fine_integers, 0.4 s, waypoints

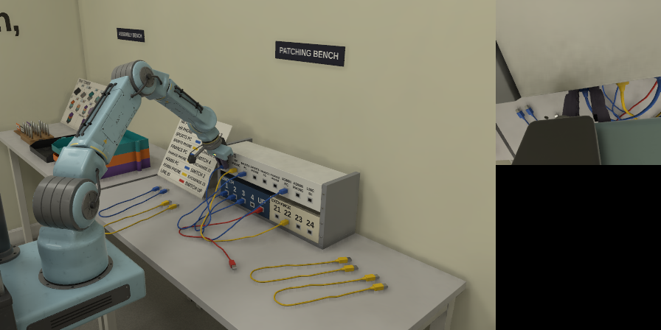R 699 247 903, 42 -1 -91, -1 -100 1, 14. Base. Camera -250 -969 1446, 62 71 -33, 75 -66 0
69865,24726,90350,30598,-113,6749,1406,0,0,0

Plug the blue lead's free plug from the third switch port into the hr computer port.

69599,24864,90563,30592,-117,6766,2907,-5,-6,5
